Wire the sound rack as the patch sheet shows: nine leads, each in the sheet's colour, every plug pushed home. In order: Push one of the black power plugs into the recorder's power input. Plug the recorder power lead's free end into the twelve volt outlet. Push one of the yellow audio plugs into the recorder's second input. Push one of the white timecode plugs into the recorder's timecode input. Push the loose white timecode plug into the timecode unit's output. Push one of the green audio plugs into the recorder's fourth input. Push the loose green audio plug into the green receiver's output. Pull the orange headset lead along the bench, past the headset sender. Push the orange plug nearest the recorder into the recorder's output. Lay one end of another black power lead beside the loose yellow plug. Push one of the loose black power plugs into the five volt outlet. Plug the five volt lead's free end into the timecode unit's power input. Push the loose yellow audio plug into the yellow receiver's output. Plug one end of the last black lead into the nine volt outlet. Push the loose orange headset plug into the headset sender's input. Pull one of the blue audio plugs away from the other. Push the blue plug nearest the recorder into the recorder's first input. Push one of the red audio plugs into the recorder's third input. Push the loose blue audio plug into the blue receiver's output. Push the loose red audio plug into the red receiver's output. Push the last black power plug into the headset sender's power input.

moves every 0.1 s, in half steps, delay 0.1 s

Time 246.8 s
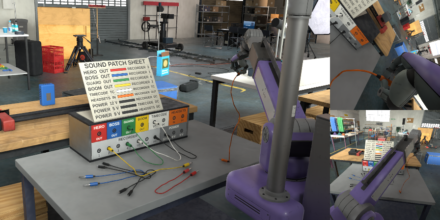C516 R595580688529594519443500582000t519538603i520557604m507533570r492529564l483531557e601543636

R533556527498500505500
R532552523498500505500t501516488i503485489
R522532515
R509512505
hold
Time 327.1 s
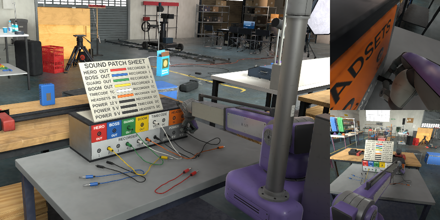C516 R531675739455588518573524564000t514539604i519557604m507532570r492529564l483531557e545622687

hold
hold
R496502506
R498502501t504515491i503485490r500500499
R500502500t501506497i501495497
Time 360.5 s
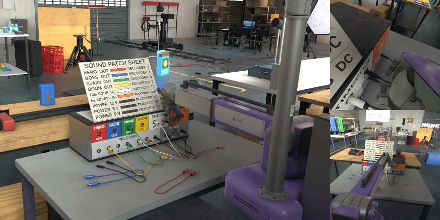C516 R509649708464592516575518564006t517530604i518566605m506536587r491531578l482532570e523598658

R520490461490466496500
R523492453488462497500
R521492448488460497500
R517490443489460494500
R509490444489460494500
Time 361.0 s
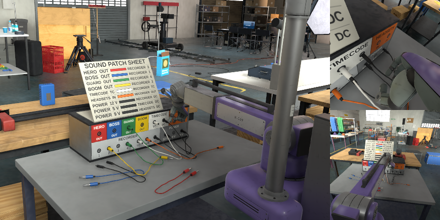C516 R514647696466594496552522582007t517530604i518566605m506536587r491531578l482532570e533595651

R503492451491460493500
R500496459491460493500
R500500463492462492500
R498500464492460492500
R496500465492460492500
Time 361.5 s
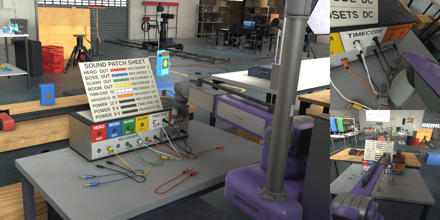C516 R514647684477595479523526594007t517530604i518566605m506536587r491531578l482532570e536593646

R494502466492460492500
R491502465494460492500
R489502463494460492500
R487502464493462490500
R487502464492462491500
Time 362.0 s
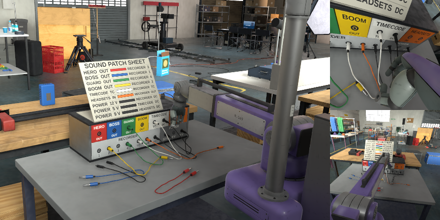C516 R512648675494595469492530595007t517530604i518566605m506536587r491531578l482532570e535593643

R488502462492460492500
R491502463492460492500
R489504463492460492500
R489506463494462492500
R490504465494464492500
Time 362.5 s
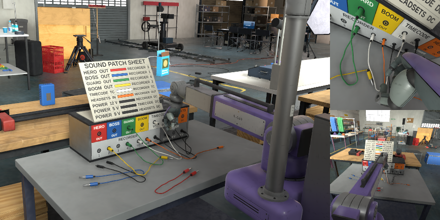C516 R509649666513593465463538585007t517530604i518566605m506536587r491531578l482532570e531593641

R493502468494466492500
R493502475495472493500
R496502480496478495500
R498500486497484497500
R500500489
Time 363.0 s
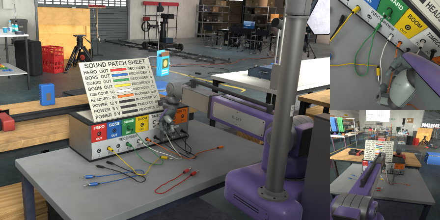C516 R508650660526590466447543573007t517530604i518566605m506536587r491531578l482532570e528593639

hold
hold
hold
Rt504501501i500503501m500500501
Rt524513503i498518507m499510516r499503505l500501502
Rt542531496i500547505m497547536r496522530l497506514
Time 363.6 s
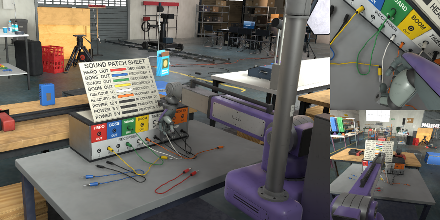C516 R508650659526590466446543572008t525532606i517572608m506538591r491532579l482532570e527593638

R502498499500498500500t543547484i507563490m496586526r491570538l488536532
Rt523554472i508550484m496594497r492596514l479572519
Rt499547470i508525485m502565479r495585485l482578494
Rt491528480i505510491m503531479l487552480
Rt494511491i503502497m503510491r500515487l496517489
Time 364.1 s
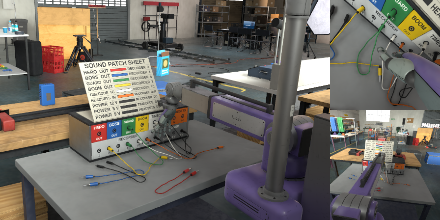C516 R508650659527590466446543572026t563600575i525637596m503644603r482636598l460614587e527593638

Rt498497506i502494505m501483512r501495504l498504497
Rt492489514i502483514m500429522r503455523l502483513
Rt483482518i502479516m501394491r506408507l511444516
Rt476482513i502484511m501409463r508401469l520420492
Rt480488507r508434454l518433471
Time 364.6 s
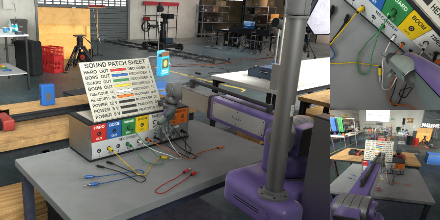C516 R508650659527590466446543572000t544585592i529617611m505543603r488550607l467562601e527593638

Rt488494502i500495503r504476464l514467468
Rt496497501i500495503m500497489r500496490l506492483
Rt500498501m500498492r500499493
R503502501m500498494l501499497
R498508501t500499500m500499497l501499497
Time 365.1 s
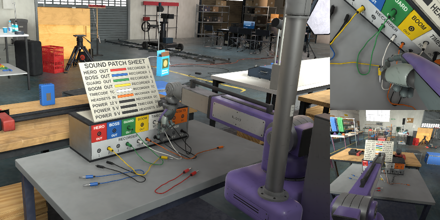C516 R508650659527590466446543572000t533579595i529611615m505529575r492526570l480530569e527593638

R494520502
R488532503l501500497
R484544503501502502500
R481554502
R485558500
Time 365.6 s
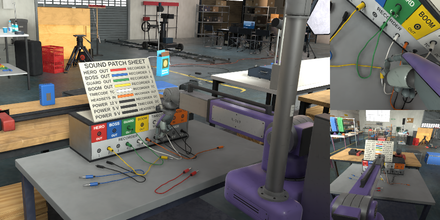C516 R504660660526590466446543572000t533578594i529610615m505529574r492526568l481529565e524601639

R490558502l501500499
R494552502
R499548503
R503538501
R504530500
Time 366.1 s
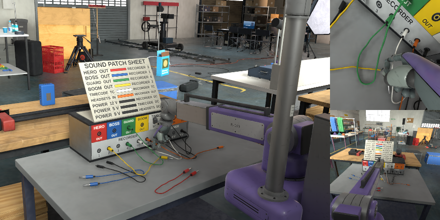C516 R502673660526590465446543572000t533578594i529610615m505529574r492526568l481529564e523613640

R504518500l501500500
hold
R502500499
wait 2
R502500499498502501500
R504502498
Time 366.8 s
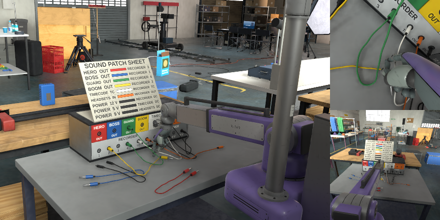C516 R502676661526590466446543572000t533578594i529610615m505529574r492526568l481529564e523615640

R504504498
R504506498
R502506499
hold
hold
